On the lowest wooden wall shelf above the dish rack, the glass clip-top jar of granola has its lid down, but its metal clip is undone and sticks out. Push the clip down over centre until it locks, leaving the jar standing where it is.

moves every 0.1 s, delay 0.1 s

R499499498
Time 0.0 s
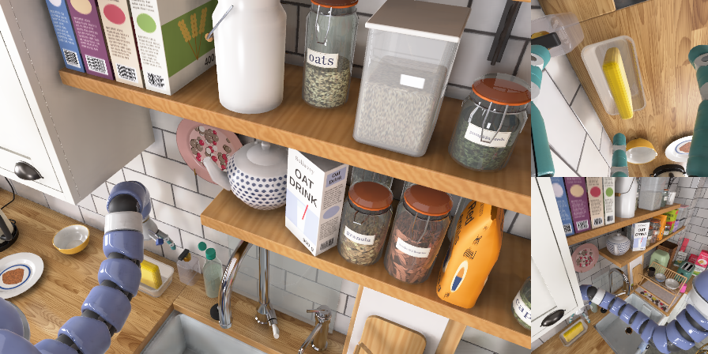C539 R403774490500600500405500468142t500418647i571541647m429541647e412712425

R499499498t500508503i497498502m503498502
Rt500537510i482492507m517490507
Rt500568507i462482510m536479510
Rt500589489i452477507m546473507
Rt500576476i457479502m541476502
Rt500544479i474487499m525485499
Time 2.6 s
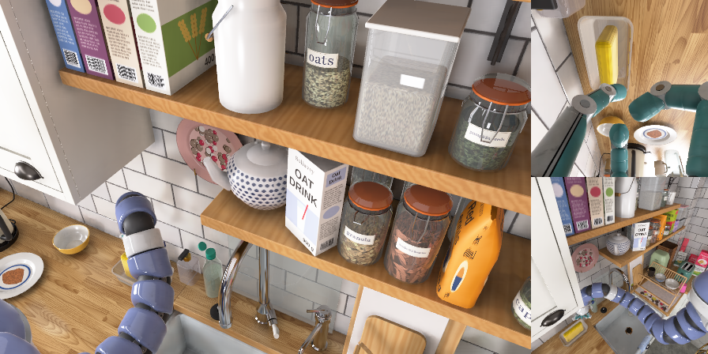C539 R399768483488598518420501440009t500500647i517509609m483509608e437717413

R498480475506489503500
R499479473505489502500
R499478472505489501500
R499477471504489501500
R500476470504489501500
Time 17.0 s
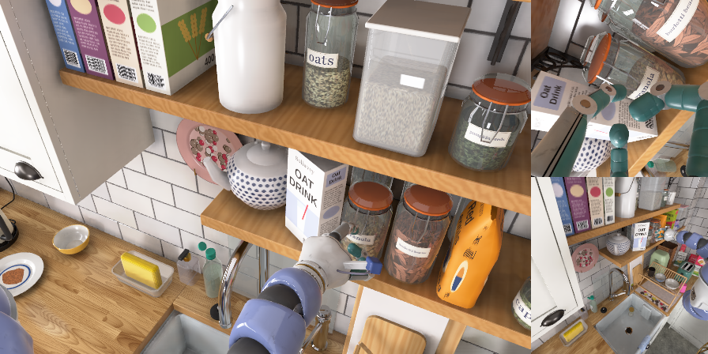C539 R540638382555520581489598484010t500500647i517509609m483509608e496668275

R485488477495496503500
R485487477495495503500
R485488477495495503500
R487490480496496503500
R488492484496497502500
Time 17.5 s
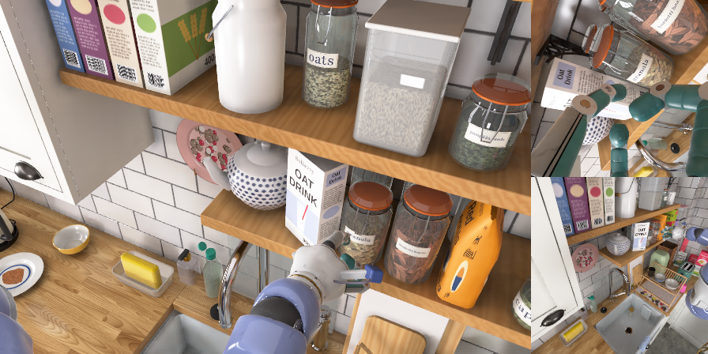C539 R534633372548528583486596476010t500500647i517509609m483509608e499663269

R490493489497497501500
R492495493
R495497496499499501500
hold
hold
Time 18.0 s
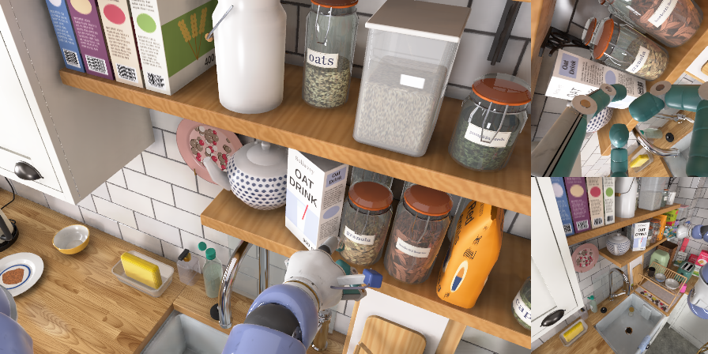C539 R532631368545531584485595473010t500500647i517509609m483509608e500660267

hold
Rt500499500
Rt500488504i503502511m497502511
Rt500464509i517510531m483510531
Rt500443506i540523537m460523537
Rt500438497i548528524m452528524
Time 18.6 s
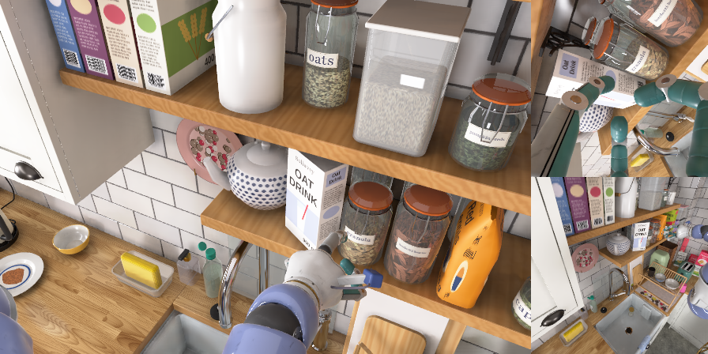C539 R532631368545531584485595473059t500465655i534519639m466519639e500660267

Ri534520508m466520508
Ri515509500m485509500
Rt500489496i507504499m493504499
Rt500493497
Rt500495498
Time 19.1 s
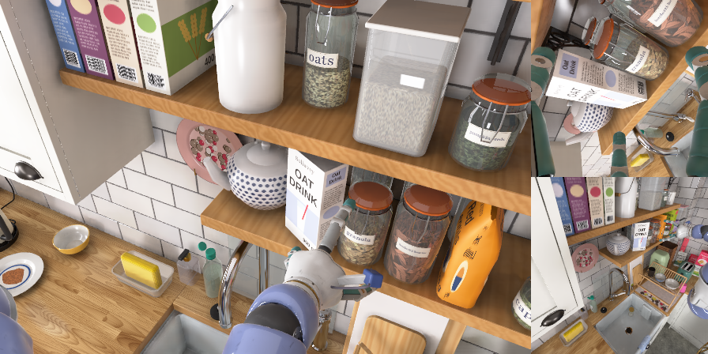C539 R532631368545531584485595473142t500420647i570540647m430540647e500660267

hold
hold
hold
hold
hold
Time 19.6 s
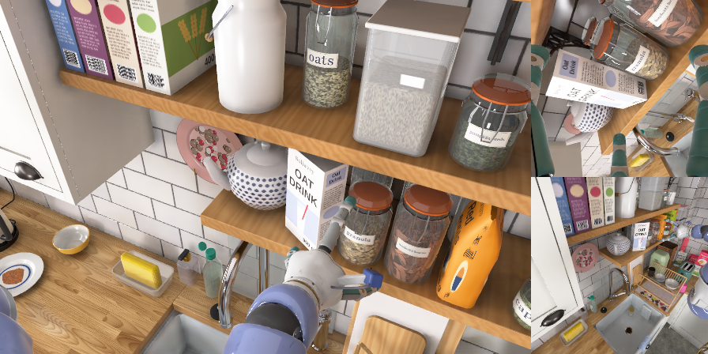C539 R532631368545531584485595473142t500418647i571541647m429541647e500660267

hold
hold
hold
hold
hold
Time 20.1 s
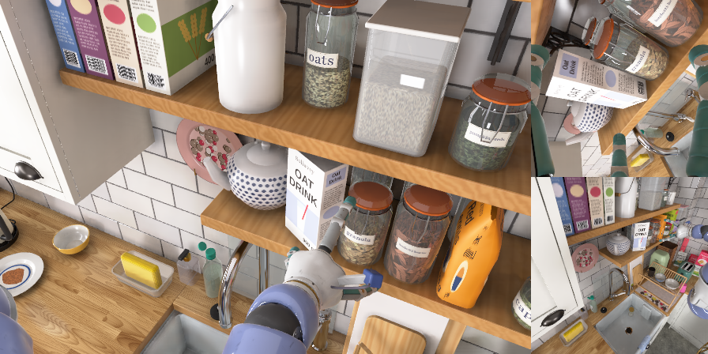C539 R532631368545531584485595473142t500418647i571541647m429541647e500660267

done
